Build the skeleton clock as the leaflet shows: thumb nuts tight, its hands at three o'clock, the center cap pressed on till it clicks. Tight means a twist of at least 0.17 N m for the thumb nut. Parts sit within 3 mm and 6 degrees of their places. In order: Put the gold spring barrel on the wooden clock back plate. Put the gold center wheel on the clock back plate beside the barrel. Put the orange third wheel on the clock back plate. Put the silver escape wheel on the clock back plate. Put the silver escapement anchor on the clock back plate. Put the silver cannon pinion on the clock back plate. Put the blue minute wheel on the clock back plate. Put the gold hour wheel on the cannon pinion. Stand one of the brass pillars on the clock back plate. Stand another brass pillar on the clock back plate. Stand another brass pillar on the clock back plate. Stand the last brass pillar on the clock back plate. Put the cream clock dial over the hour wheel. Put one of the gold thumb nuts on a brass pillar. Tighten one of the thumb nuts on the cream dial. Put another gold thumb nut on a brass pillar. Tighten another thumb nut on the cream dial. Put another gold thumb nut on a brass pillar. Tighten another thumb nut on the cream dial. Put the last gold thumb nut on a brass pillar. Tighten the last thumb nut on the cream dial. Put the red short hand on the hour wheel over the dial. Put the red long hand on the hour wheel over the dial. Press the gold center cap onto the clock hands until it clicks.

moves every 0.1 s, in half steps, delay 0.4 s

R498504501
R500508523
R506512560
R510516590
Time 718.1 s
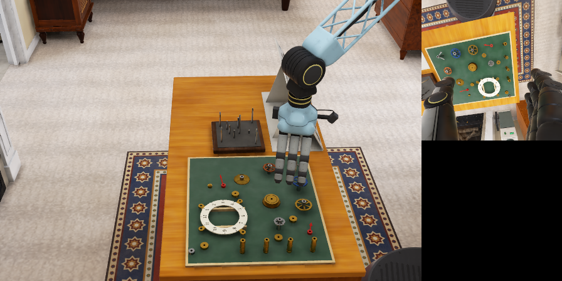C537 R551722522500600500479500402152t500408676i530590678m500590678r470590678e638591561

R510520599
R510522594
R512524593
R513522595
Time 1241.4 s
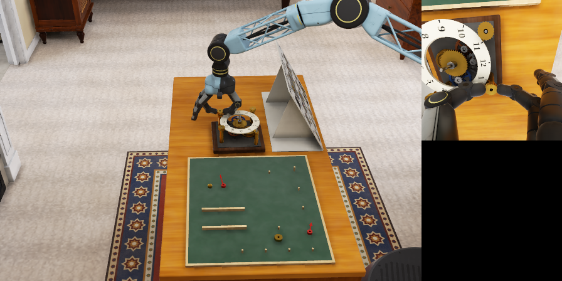C537 R503777656499600500402499520019t500477658i530596675m500519660r470596676e602661625

R496506500500568500500
R496506500500568500500
R496506500500566500500
R496504500500566500500
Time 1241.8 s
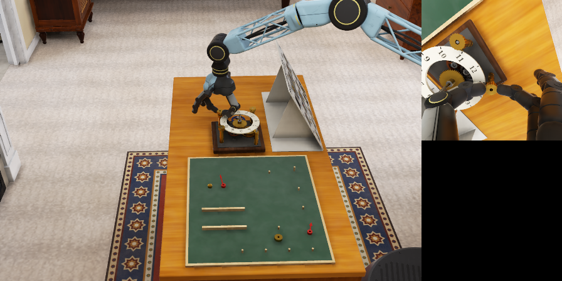C537 R503777655499600500423499563019t500477658i530596676m500519660r470596676e600660621

R496506500499568498500e500478488
R495506499500568500500e502478487
R497506499500568500500e501476486
R496506498500568500500
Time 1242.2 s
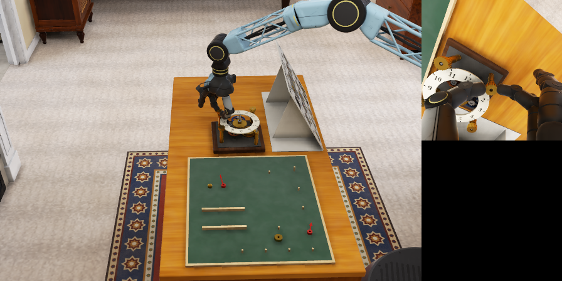C537 R503777655499600500465499594019t500477658i530595676m500519660r470595676e598659618

R495506499500568500500
R495506499500568500500
R495506499500568500500
R495506499498562501500
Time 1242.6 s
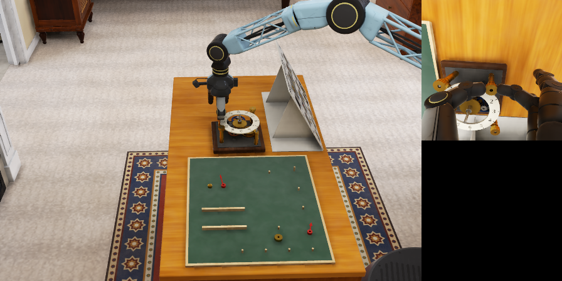C537 R503777655499600500513500599019t500477658i530595676m500519660r470595676e597659615

R495506499500540500500
R495506499500516500500
hold
hold
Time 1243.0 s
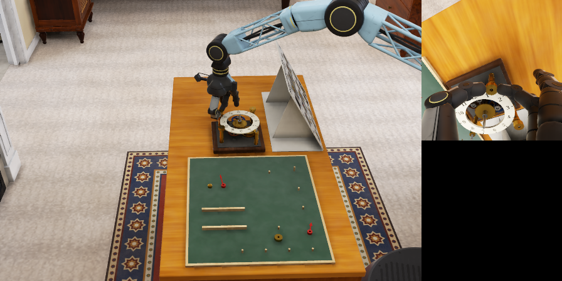C537 R503777655499600501552500586019t500477657i530595676m500519660r470595676e595658611

Rt500502499m500495498
Rt500501500m500499500
Rt500499500m500500501
Rm500500499
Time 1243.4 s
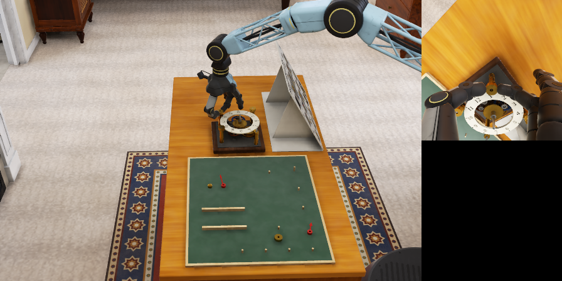C537 R503777655499600501562500578019t500477657i530595676m500520660r470595676e594658610

Rt500498500m500500499
Rt500498500
Rt500495500i500502499m500504500r500502499
Rt500495500i500515492m500506500r500515492
Ri500520488m500506500r500517491
Ri500520487m500502500r500516490
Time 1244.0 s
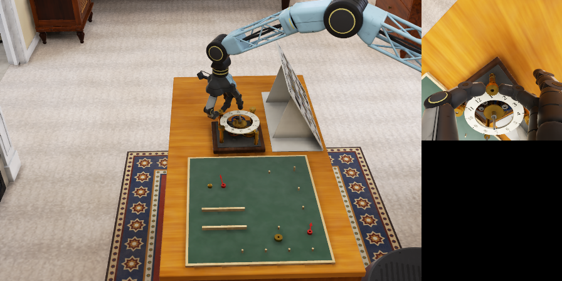C537 R503778655499600501562500579024t500475657i530595676m500523660r470595676e594658610

Ri500515489r500515490
Ri500511492m500499500r500512491
R498504501499500498500r500509493
Ri500503497
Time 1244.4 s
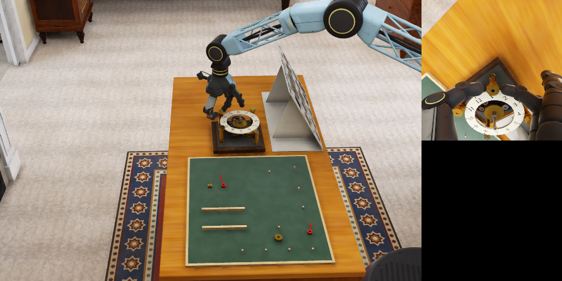C537 R502778655499600501562500579033t500471657i530616664m500528660r470613666e594659610

R498504501499480498500i500501499r500504496
R497504502499444498500r500502498
R497504502499416498500
R497504502500406500500r500503497
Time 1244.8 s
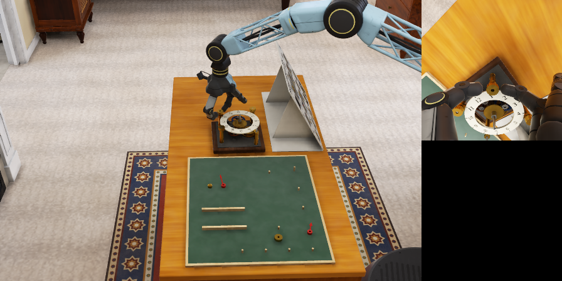C537 R503778655499600500562500579033t500471657i530624658m500527660r470623659e594659610

R497504499500404500500
R498504501500404500500
R498504501500404500500e524484532
R498504501500404500500e524484532
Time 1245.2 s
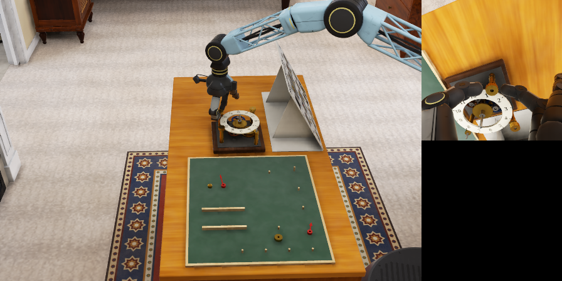C537 R503778655500600500517500599033t500471657i530625657m500527660r470622659e596660614

R498504501500404500500
R497504502500404500500
R497506502499404498500
R497504502499404498500
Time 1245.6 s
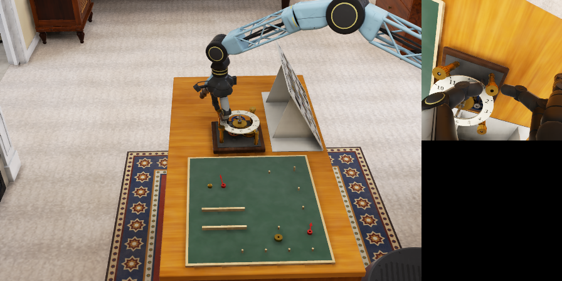C537 R503777655500600500445500583033t500471657i530625657m500527660r470622659e598660619

R498504501498404501500
R497504499498404501500
R498504501500404500500
R496504500500404500500
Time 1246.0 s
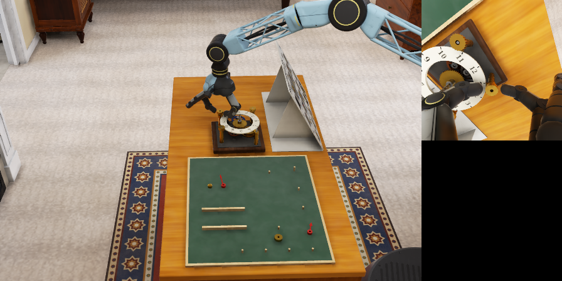C537 R503778655500600500408500538033t500471657i530625657m500527660r470622659e600662624

R496504500500404500500e522494529
R497502502500406500500e523496531
R497504502500414500500
R497504502500446500500
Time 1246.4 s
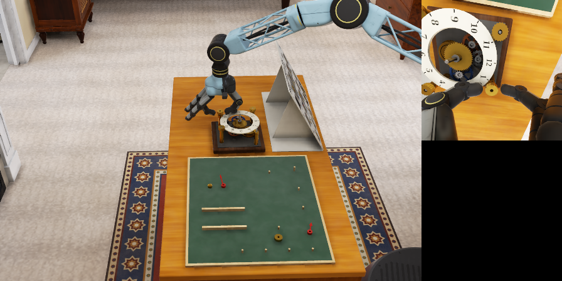C537 R503778655500600499407500464033t500471657i530625657m500527660r470622659e603663628

R496504500500478500500
hold
Rt500502500m500498500r500503497
R498504501t500505500m500495500
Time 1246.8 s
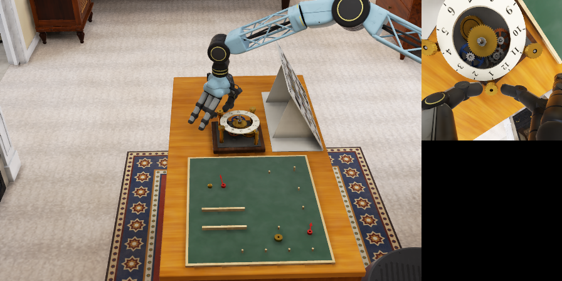C537 R503778656500600500435500424033t500471657i530625657m500527660r470622659e605666632

hold
Rm500495500r500503497
Rt500503500m500495500
Rm500495500
Rt500498500m500499500
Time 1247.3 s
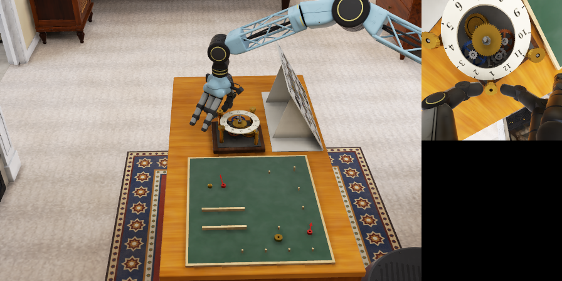C537 R503778656500600500435500424028t500473657i530625657m500524660r470622660e605666632

Rt500500499i500498501m500497498r500503497
Rt500503498i500493506m500493496r500499501
Rt500505498i500493506m500491496r500495504
R497502502499508498500i500492506r500493506
R497502502499542498500t500506498i500492506m500491496r500492506
R497502502500576500500i500492506r500493505
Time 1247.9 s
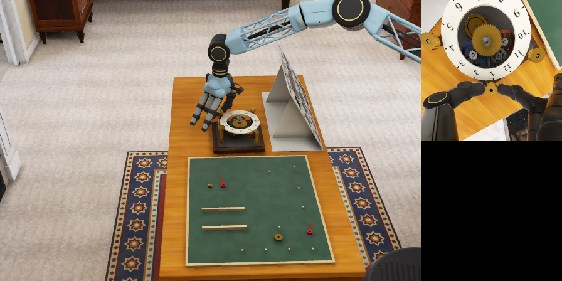C537 R503778655500600500435500424022t500475657i530623658m500520660r470620661e605666632

R497502499500594500500i500492505m500490496
R498502501500596500500i500492505r500499501
R497504502500596500500i500492505
R498502501502596499500i500492505e500470484
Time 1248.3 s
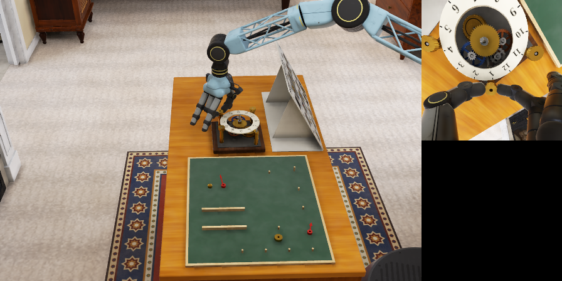C537 R503778656501600499422500437019t500476657i530613666m500519659r470611668e604665630

R498502501502596499500i500493504
R498504501500596500500
R498504501500596500500
R497504499500596500500
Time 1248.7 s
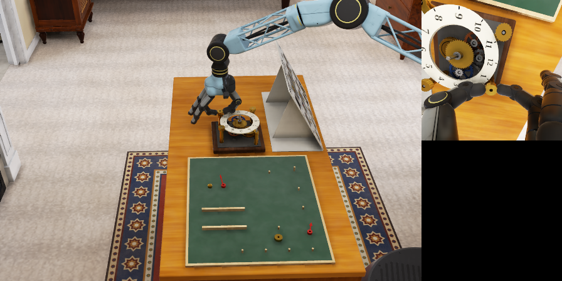C537 R503778656500600499400500499019t500477657i530604672m500519660r470608670e602663626

R497504499500596500500
R497502499500596500500
R497504499500596500500
R497504499500596500500e498474480
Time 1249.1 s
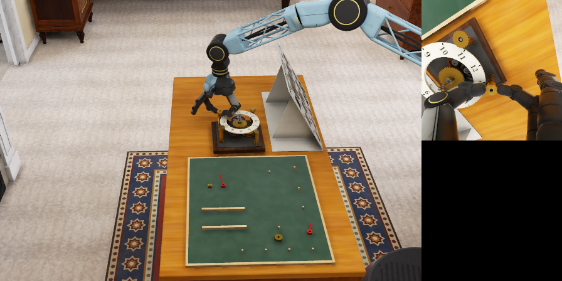C537 R503778655500600500421500561019t500477657i530598675m500519660r470608670e599661621

R499504498500596500500
R497504499500596500500
R496502498499596498500
R496504498499596498500
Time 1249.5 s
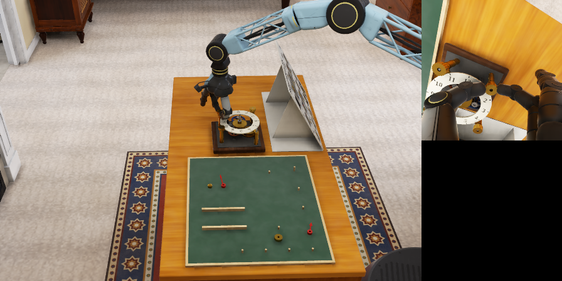C537 R503778655500600500477500597019t500477657i530598675m500519660r470608670e597660616

R496504498500570500500
R496504498502532499500
R495504499502506499500
R495504499
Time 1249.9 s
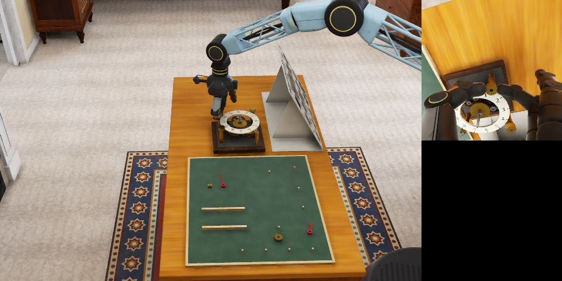C537 R503778655500600499542500591019t500477657i530598675m500519660r470608670e595660612

hold
Rt500503499i500499500m500493497
Rt500501500i500499500m500498500
Rt500499500i500501500m500501500
